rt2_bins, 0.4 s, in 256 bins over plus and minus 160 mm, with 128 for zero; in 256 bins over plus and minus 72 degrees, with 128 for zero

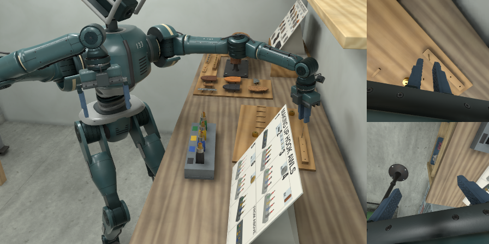R 428 -217 1115, 14 0 -99, 26 97 4, 110. L 598 490 929, 2 13 -99, 97 -24 -1, 20. Base. Camera 1298 -543 1565, -72 49 -48, 57 82 -2

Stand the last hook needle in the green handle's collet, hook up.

0 128 128 128 128 128 128 0 128 128 126 128 128 127 209 128 128 128
